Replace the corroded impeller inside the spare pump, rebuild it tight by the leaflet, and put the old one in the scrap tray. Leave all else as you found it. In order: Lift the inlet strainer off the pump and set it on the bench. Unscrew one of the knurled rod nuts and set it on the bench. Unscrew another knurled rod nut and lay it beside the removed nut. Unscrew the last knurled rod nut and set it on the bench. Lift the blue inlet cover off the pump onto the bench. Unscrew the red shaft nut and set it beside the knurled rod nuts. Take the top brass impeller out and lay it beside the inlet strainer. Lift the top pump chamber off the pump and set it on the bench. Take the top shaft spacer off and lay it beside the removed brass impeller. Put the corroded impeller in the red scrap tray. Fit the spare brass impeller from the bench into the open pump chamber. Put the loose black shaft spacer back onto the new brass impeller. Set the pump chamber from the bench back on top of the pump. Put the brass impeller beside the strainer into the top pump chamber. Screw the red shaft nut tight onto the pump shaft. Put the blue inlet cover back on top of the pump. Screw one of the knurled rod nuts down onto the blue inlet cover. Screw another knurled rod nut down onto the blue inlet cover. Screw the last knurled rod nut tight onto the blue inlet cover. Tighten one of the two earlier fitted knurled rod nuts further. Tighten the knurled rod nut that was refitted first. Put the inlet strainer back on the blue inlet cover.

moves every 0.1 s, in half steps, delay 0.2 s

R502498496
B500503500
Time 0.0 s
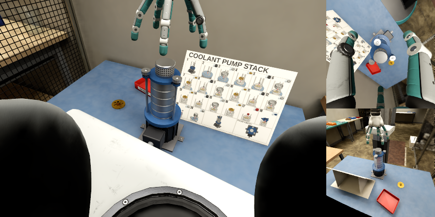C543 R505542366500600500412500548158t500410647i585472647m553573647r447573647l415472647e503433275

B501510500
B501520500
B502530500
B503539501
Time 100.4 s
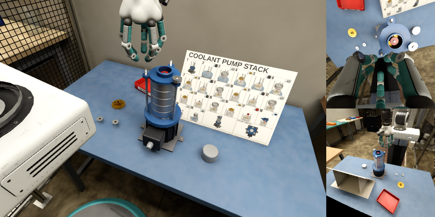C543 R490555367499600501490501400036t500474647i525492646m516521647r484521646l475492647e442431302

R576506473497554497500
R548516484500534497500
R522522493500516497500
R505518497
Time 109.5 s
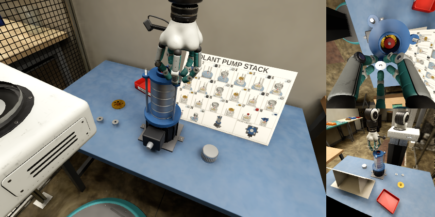C543 R512568360500600500600500499032t500476646i523493646m514520646r486520647l477492646e457434312

R500500497500604500500
R500500497500606500500
R500500497500606500500
R501500498500606500500
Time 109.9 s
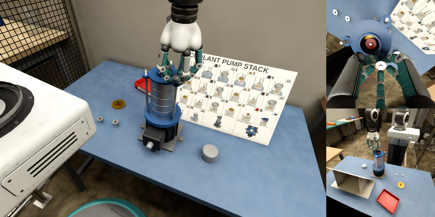C543 R512568359500600501569501428032t500476646i523493646m514520646r486520647l477492646e457434312

R500500500500606500500
R498500499499604502500
R500500497499596502500
R500502497500586500500
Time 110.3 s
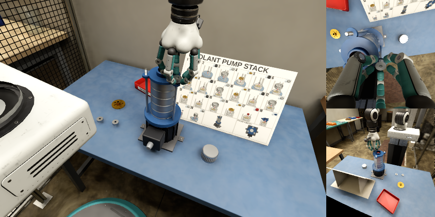C543 R512568360500600500497500400032t500476646i523493646m514520646r486520647l477492646e457434312

R500504497500564500500
R500506497500542500500t500501500i499500500m500499500r501499500
R500506500t500504500i496501500m498496500r503496500l503500501
R500504500500500500500m497496500
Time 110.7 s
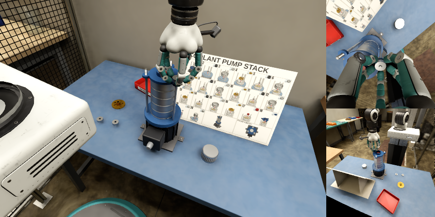C543 R512569359499600500444500417032t500476646i523493646m514520646r486520647l478494645e457435312

R500502500498484499500t500504500i496501500m497496500r503496500l496497502
R500502497498470499500t500499500i500499500m498498500r503495500
R500502497500448500500t500504498i494502497m497495497r504494497l504501498
R498502499500426500500t500509495i488504493m493489493r508489492l511505495
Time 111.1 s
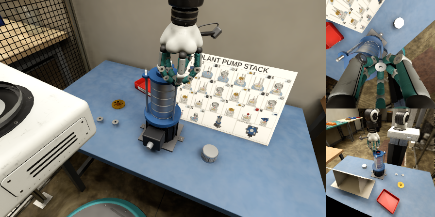C543 R512569360499600500446500416025t500479647i520494647m512517647r488517647l481494645e458435312

R500500500501410498500t500513493i483506490m490485490r511486489l517507491
R500498500501400498500i483504491m491486491l515505492
R501498498500396500500r511487490
R498498499500394500500l514504493
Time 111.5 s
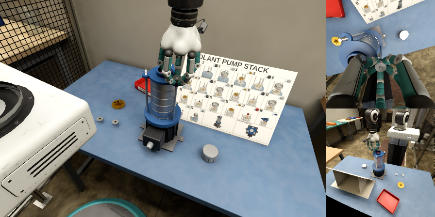C543 R512570359500600500500500400021t500481645i519495645m510516646r489514646l482495645e458435313

R498498499500394500500m492486491r512488490
R498498499502396501500
R498498499502396501500
R498498499501394498500
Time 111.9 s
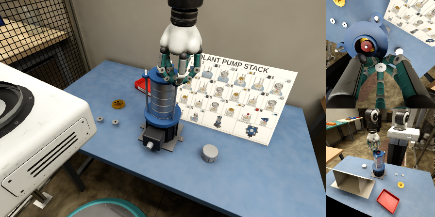C543 R512570359500600500572500430021t500481645i518495645m510515646r489514646l482494645e458435313

R498498499501394498500
R498498499500396500500
R498498499500396500500
R498498499500394500500
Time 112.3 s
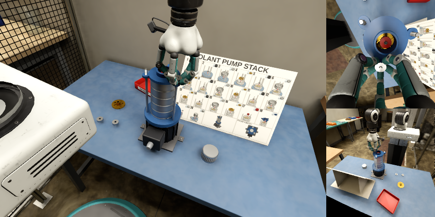C543 R512570359500600500600500492021t500481645i518495645m511515646r489514646l482494645e458435312

R498498499500394500500t500511495i484502492m493485491l515504492
R498498499500394500500
R498498499500396500500
R497498497500396500500
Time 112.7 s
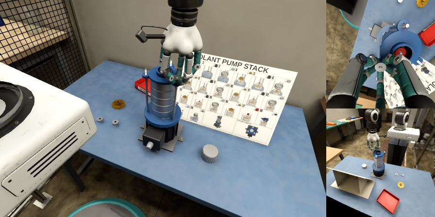C543 R512570360500600500569500572021t500481646i518494646m511515646r489514646l482494645e458435313

R497498497500394500500
R498498496502394501500
R498498496502394501500
R498498496501396498500
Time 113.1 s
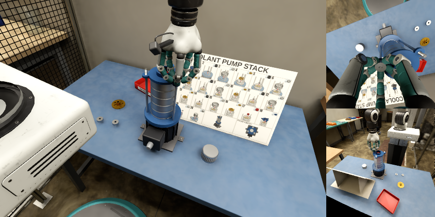C543 R512570360500600500507500600021t500481646i518494646m511515646r489514646l482494645e458435313

R498498496501396498500t500511494i484504491m492486491r512489491l515503492
R498498496500394500500
R500498497500394500500
R500498497500394500500
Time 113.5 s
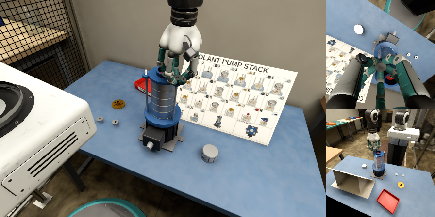C543 R512570360500600501427499568021t500481646i518494646m511515646r490515646l483494645e458435312

R500498497501396498500
R500498497501402498500
R500498497500412500500t500510495i485504492m493487492r510489492l514502492
R500498497500432500500t500505498i493502497m497494497r505495497l506501497
